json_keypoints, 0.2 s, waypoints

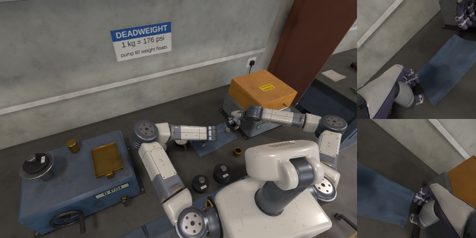R 603 -225 979, 1 0 -100, 99 12 1, 30, tips 15 24 124, 21 69 125, 4 69 125, -12 70 122, -27 72 109. L 527 14 978, 0 0 -100, -100 -5 0, 30, tips 15 -24 124, 21 -70 125, 4 -69 125, -12 -70 122, -28 -72 109. Base. Camera -92 311 1854, 68 -18 -72, -24 -97 1
{"right": {"points": [602.1, -224.8, 1098.6, 578.1, -228.0, 978.4, 627.8, -221.7, 978.7], "thumb": [14.8, 24.0, 124.2], "index": [21.1, 69.3, 125.1], "middle": [4.0, 69.0, 125.1], "ring": [-12.2, 69.7, 121.8], "little": [-27.4, 71.6, 109.2]}, "left": {"points": [527.6, 14.0, 1098.4, 502.1, 12.5, 978.5, 552.0, 14.9, 978.3], "thumb": [14.9, -24.5, 124.1], "index": [21.3, -69.7, 125.2], "middle": [4.1, -69.1, 124.9], "ring": [-12.2, -69.7, 121.6], "little": [-28.0, -72.1, 108.8]}, "base": [0.0, 0.0, 0.000]}

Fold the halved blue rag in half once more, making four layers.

{"right": {"points": [602.0, -225.0, 1097.8, 578.0, -228.2, 977.6, 627.7, -222.0, 978.0], "thumb": [15.0, 24.1, 124.0], "index": [21.1, 68.7, 125.8], "middle": [4.0, 68.8, 125.8], "ring": [-12.1, 69.8, 121.8], "little": [-27.3, 71.8, 109.3]}, "left": {"points": [527.2, 13.8, 1097.7, 501.9, 12.0, 977.8, 551.6, 14.6, 977.6], "thumb": [14.8, -24.7, 124.1], "index": [21.5, -69.8, 125.4], "middle": [4.1, -69.0, 125.0], "ring": [-12.2, -69.8, 121.6], "little": [-27.9, -72.1, 108.8]}, "base": [0.0, -0.1, 0.000]}
